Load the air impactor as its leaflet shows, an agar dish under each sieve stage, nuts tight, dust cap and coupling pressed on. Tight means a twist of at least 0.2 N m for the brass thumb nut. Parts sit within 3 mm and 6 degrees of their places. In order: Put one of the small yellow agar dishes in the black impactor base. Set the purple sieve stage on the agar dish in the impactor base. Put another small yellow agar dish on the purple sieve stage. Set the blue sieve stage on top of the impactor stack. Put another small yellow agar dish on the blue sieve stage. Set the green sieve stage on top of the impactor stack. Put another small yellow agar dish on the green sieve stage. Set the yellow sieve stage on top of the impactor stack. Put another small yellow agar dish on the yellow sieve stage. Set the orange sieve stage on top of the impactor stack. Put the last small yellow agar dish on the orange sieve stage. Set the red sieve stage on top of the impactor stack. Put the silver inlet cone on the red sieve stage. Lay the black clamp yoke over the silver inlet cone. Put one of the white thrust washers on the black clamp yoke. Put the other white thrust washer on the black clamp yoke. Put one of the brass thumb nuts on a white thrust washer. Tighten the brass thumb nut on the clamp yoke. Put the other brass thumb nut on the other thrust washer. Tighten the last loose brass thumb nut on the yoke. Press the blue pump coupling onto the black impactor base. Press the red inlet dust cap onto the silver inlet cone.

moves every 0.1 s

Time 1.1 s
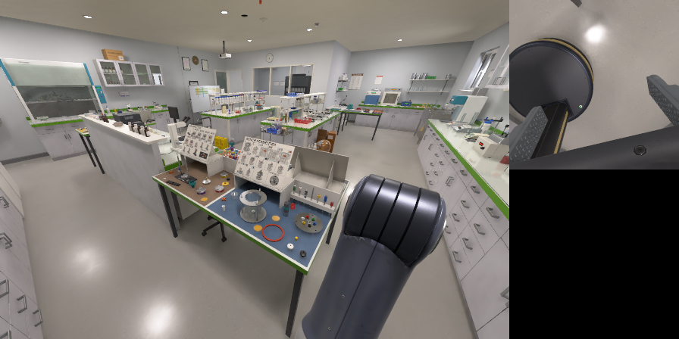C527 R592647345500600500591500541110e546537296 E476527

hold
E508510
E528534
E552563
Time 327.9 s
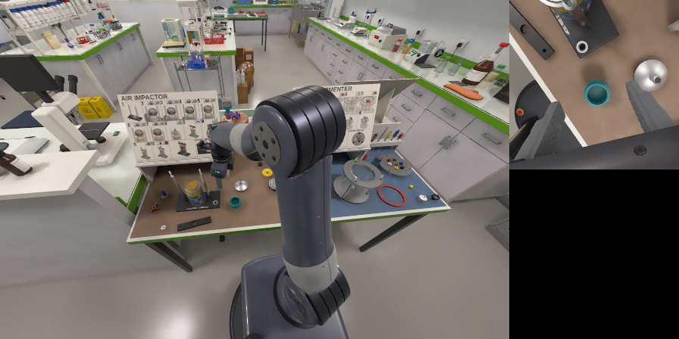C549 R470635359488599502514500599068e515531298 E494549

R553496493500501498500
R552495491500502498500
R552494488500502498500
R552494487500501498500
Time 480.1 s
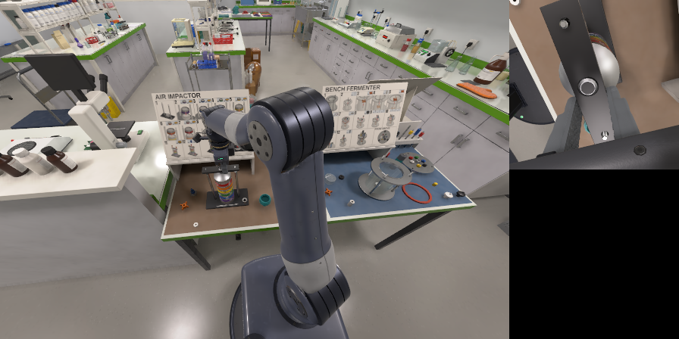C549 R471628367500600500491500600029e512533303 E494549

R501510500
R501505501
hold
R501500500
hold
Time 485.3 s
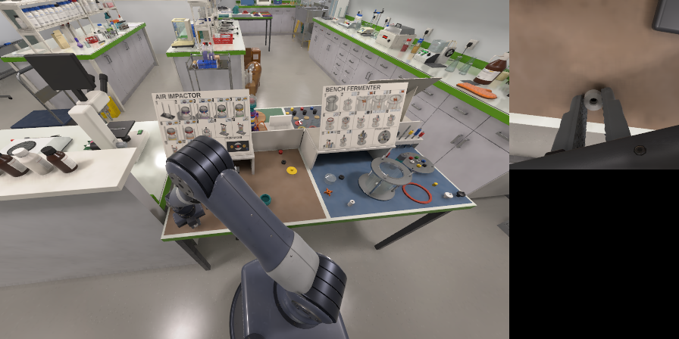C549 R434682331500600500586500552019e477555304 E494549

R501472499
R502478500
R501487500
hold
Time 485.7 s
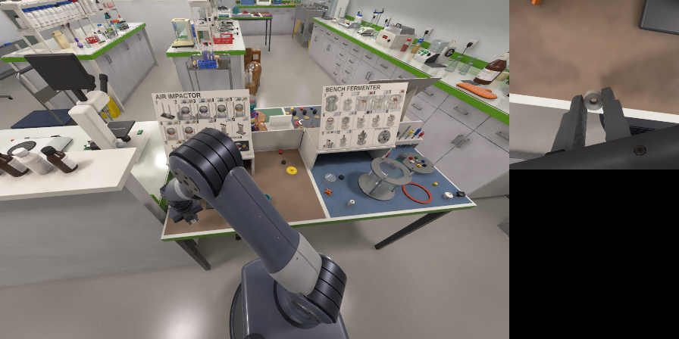C549 R434673331500600500586500552019e481550302 E494549

hold
hold
R502486500
R505472500
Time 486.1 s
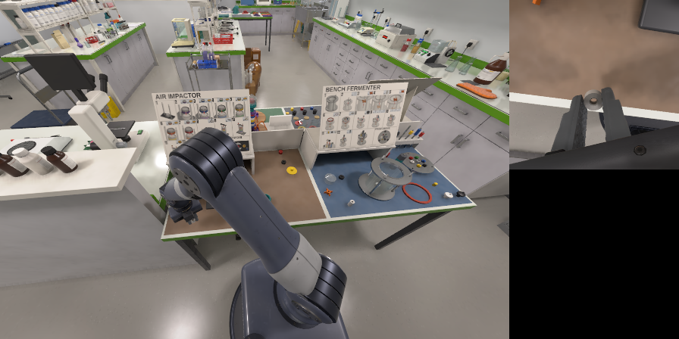C549 R434671331500600500586500552019e482549301 E494549

R513461500
R521456500
R529455501
R535459503
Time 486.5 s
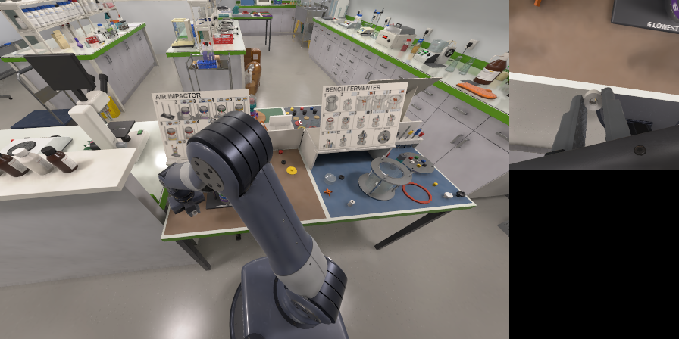C549 R442653332499600500586501552019e494538296 E494549

R538462508
R538465513
R535468519
R533470525
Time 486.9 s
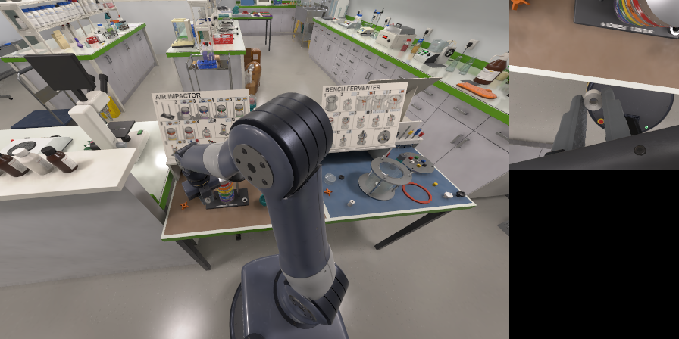C549 R458638337499600500586501552019e509530291 E494549

R530472531
R528473535
R526474538
R525476539
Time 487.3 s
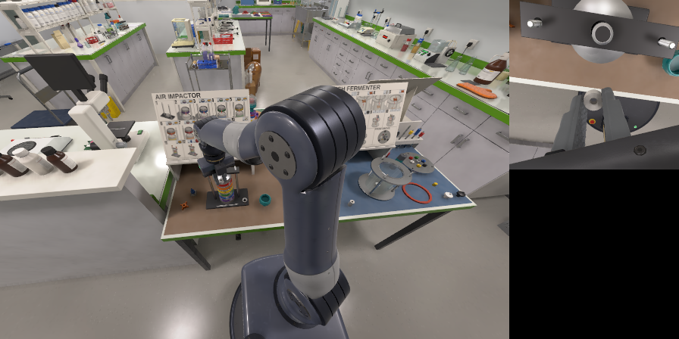C549 R470626352499600499586501552019e516529292 E494549

R524479539
R523483536
R518493527
R512501518
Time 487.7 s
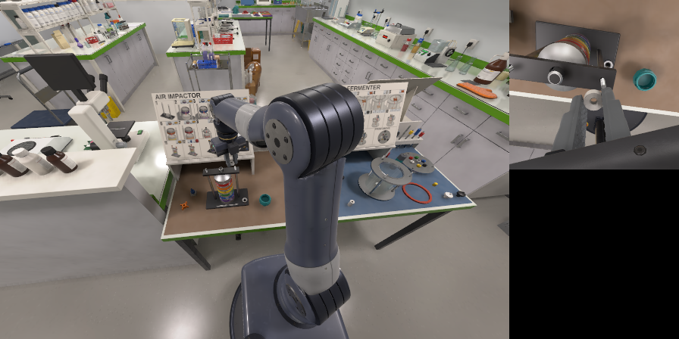C549 R479619367500600499586501552019e518530298 E494549

R505503509
hold
hold
R501499499
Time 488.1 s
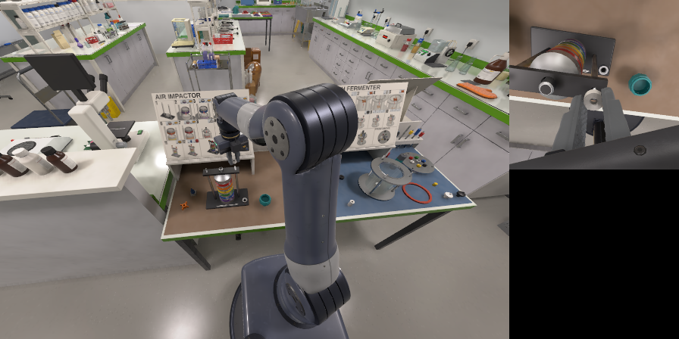C549 R480620369500600500586500552019e518531300 E494549

hold
R502503497
R502506496
R502506495
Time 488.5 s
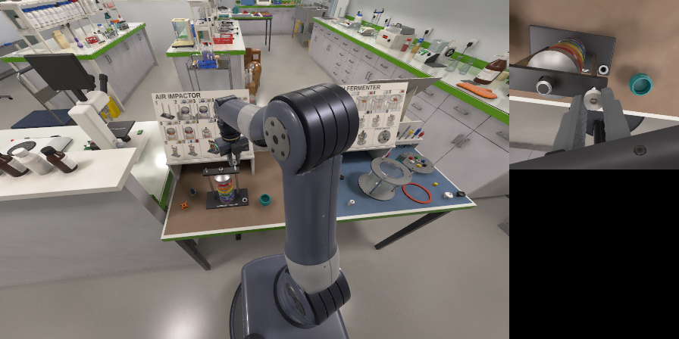C549 R481622368500600500586500552019e518531299 E494549

R502505496
R501503497
hold
hold
hold
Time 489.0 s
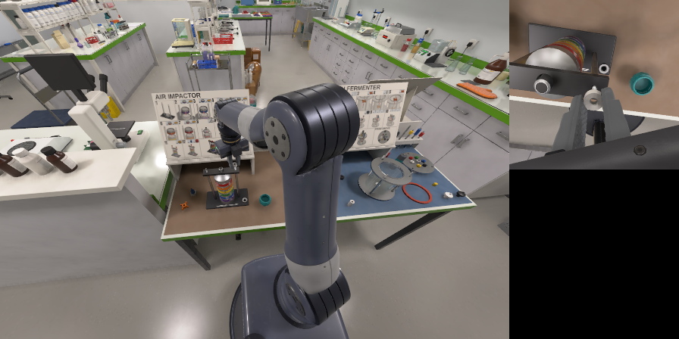C549 R481623367500600500586500552019e518531299 E494549

R502502500
R502505500
R502508500
R501509500
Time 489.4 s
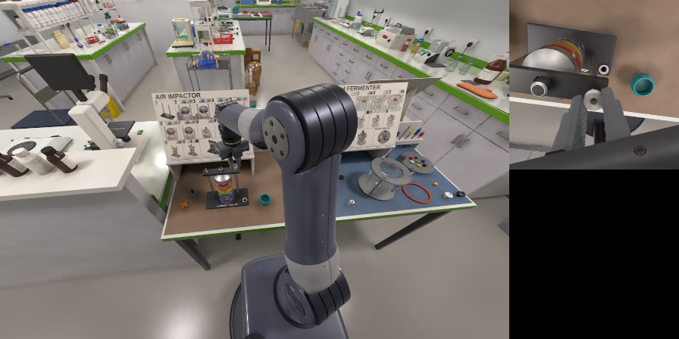C549 R481626367500600500586500552019e517531300 E494549

R501512500
R501510500
R501506500
hold
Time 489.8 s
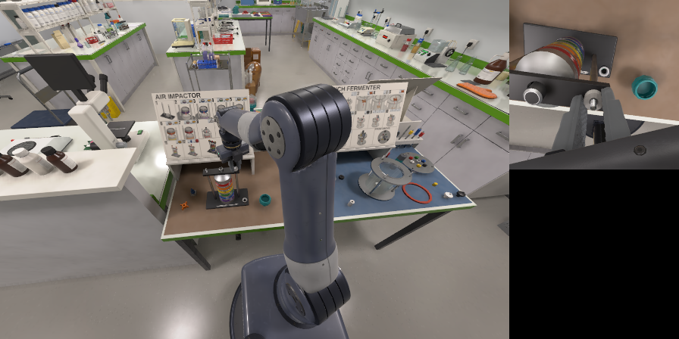C549 R481629367500600500586500552019e517532301 E494549

hold
hold
R501500500500500500515
hold
hold
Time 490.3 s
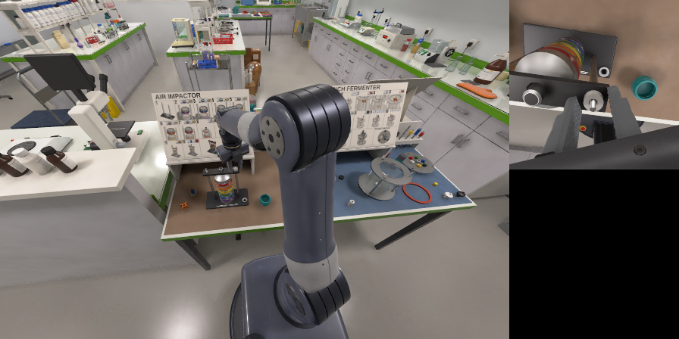C549 R481629368500600500586500552034e517532302 E494549

hold
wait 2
R506490497
R514481494
R528482487
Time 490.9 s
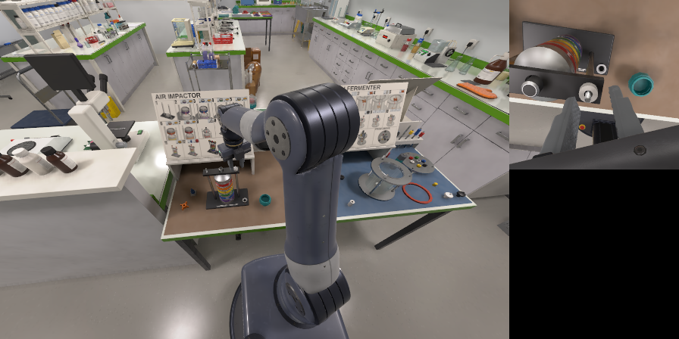C549 R484626366500600500586500552034e519530299 E494549

R541489481
R549495477
R551499477
R549501477
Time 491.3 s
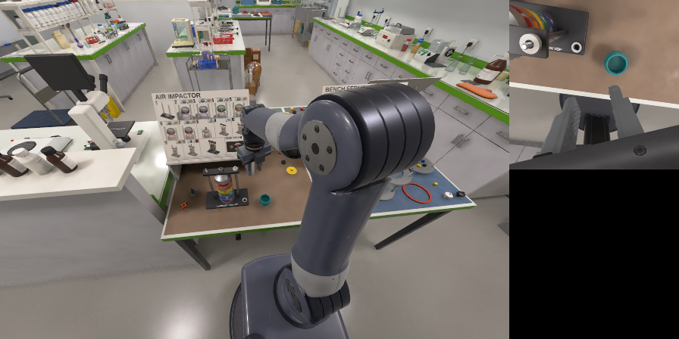C549 R503623358499600500586501552034e528525287 E494549

R548500476
R547500476
R546500476
R547500477
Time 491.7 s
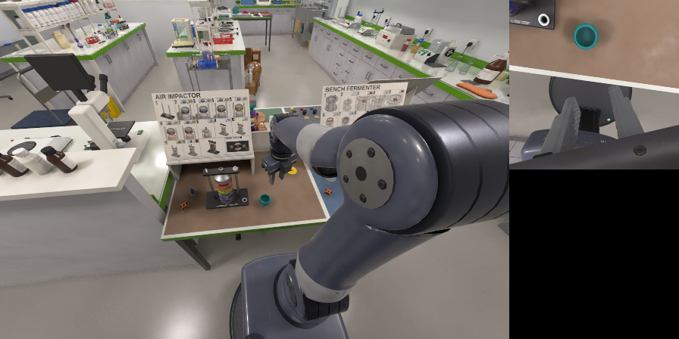C549 R523623347499600500586501552034e534523274 E494549

R548500478
R548500479
R548501479
R549500478500500499500
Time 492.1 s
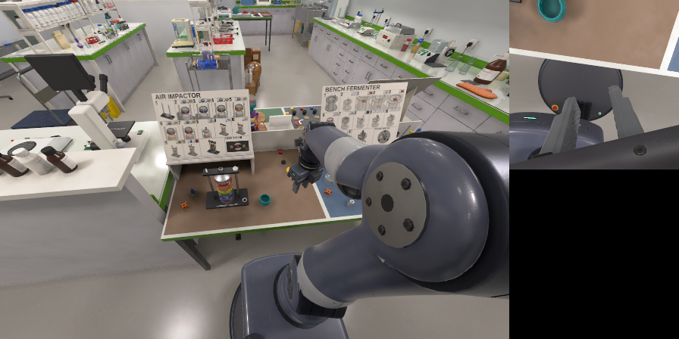C549 R543623338499600500586501552034e535523265 E494549

R549499478
R548499478
R547499479
R547500480
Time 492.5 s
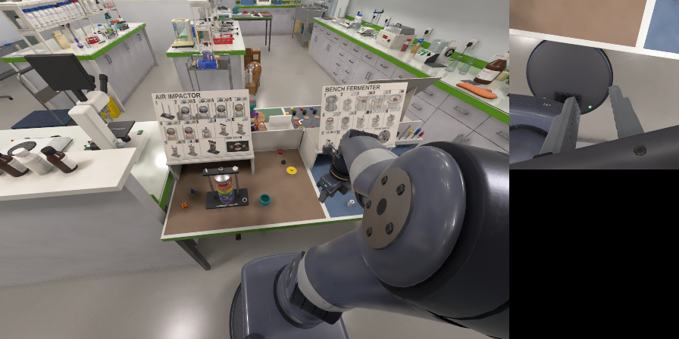C549 R564623328499600500586501552034e533523262 E494549

R542502481
R534502485
R525500490
R513500495
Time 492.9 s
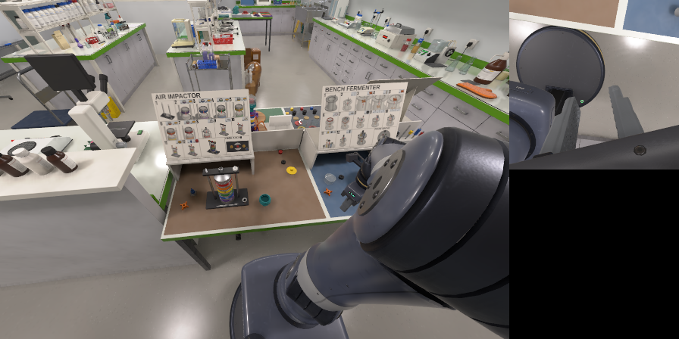C549 R578624321499600500586501552034e533523264 E494549

hold
hold
hold
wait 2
R500501501
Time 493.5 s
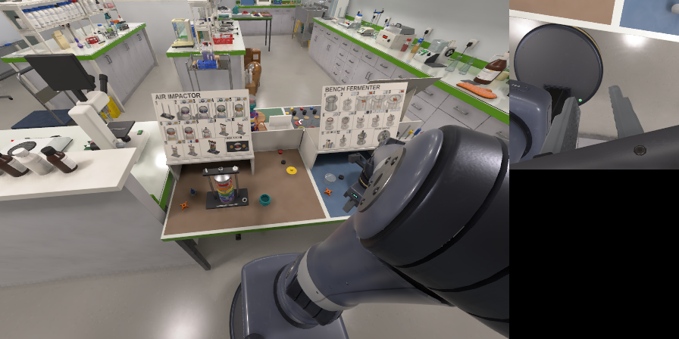C549 R579624321500600500586500552034e533523264 E494549

hold
R500500501
hold
hold
hold
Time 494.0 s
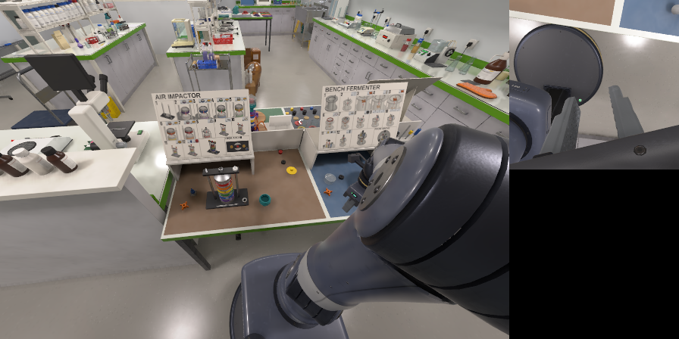C549 R579624321500600500586500552034e533523265 E494549

B500498500
B499493500
B499488500
B498483500
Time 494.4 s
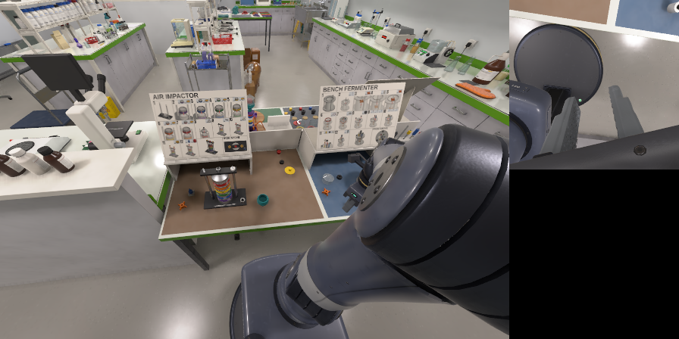C549 R579624321500600500586500552034e533523265 E494549

B498479500
B497475500
B497470500
B496465500
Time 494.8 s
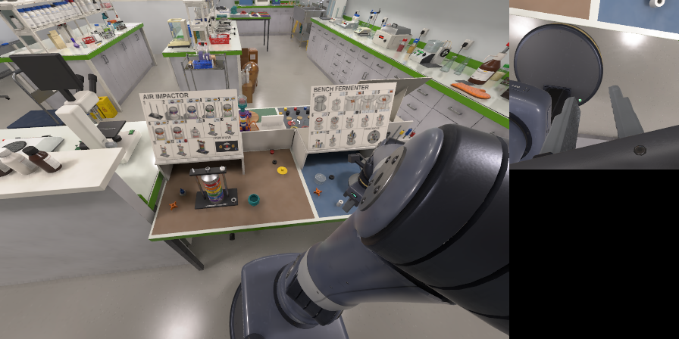C549 R579624321500600500586500552034e532523265 E494549

B496461499
B495456499
B495452500
B495449500
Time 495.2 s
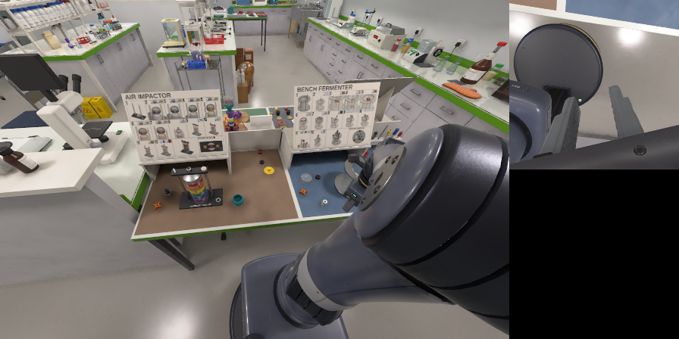C549 R579624321500600500586500552034e531523265 E494549

B494445500
B494443500
B494440499
B493438499
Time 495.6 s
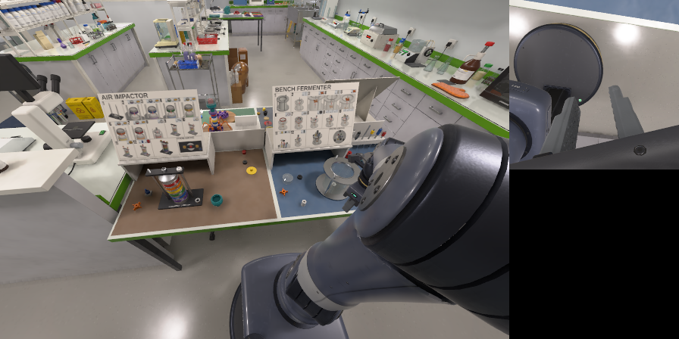C549 R579624321500600500586500552034e533523265 E494549

B493434500
B493432500
B493429499
B492428499
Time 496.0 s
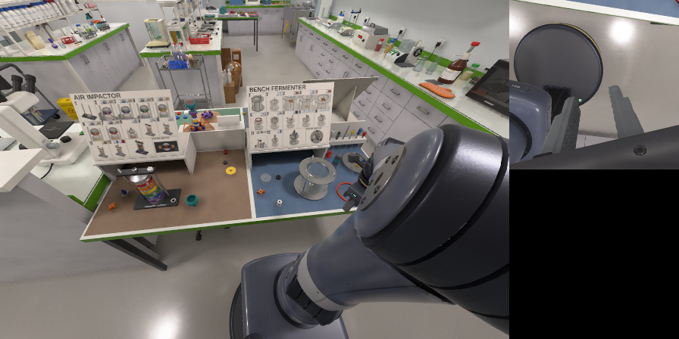C549 R579624321500600500586500552034e529523265 E494549

B492427500
B492426500
B492426499
B492425499
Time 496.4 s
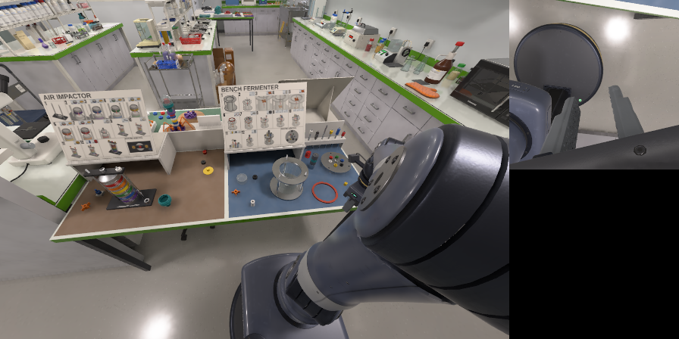C549 R579624321500600500586500552034e533523265 E494549

B492425500
B492426500
B492426500
B493428499
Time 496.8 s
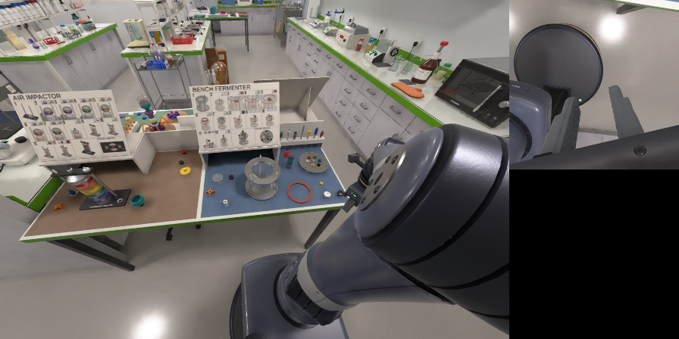C549 R579624321500600500586500552034e529523265 E494549

B493428499
B493429500
B493433500
B493434500
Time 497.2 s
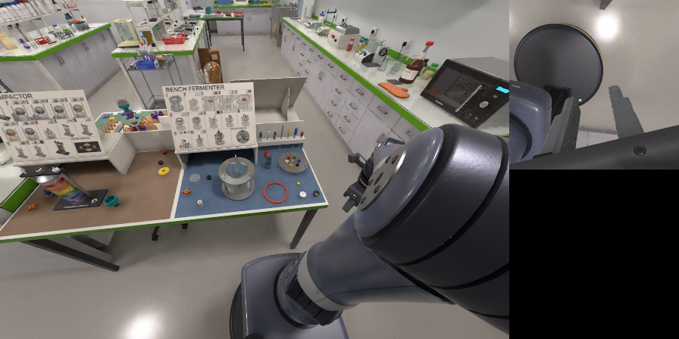C549 R579624321500600500586500552034e530523265 E494549

B493437499
B493440499
B494442500
B494445500
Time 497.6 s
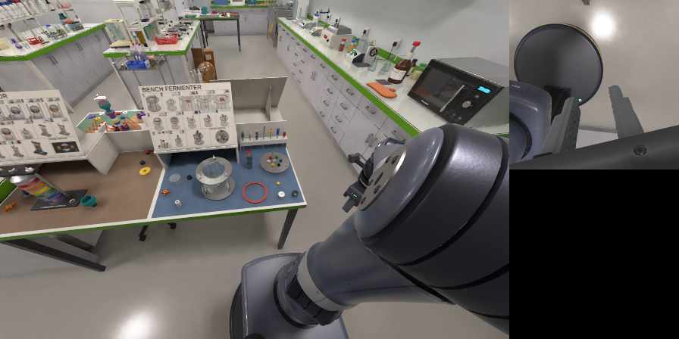C549 R579624321500600500586500552034e530523265 E494549

B495450500
B495452500
B495456499
B496461499
